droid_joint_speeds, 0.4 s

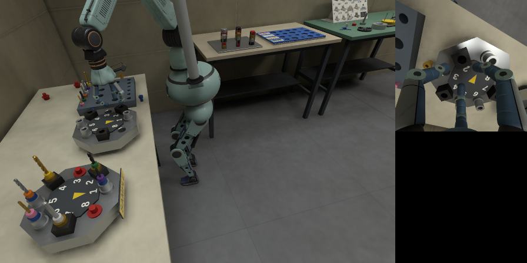R joints -54 24 103 -5 51 -37, 266 394 995, -5 -1 -100, -8 100 -1, 49, tips 0 -33 146, 29 17 147, -27 16 146. Torso joints 287. Base. Camera -53 1188 1437, -3 -77 -63, -100 8 -5

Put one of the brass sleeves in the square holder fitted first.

[0.41, -0.05, 0.17, -0.05, -0.24, -0.69, 0.66, 0.000, 0.000, 0.000, 0.000, 0.000, 0.000, 0.000, 0.000, 0.000, 0.000, 0.000, 0.000, 0.000]
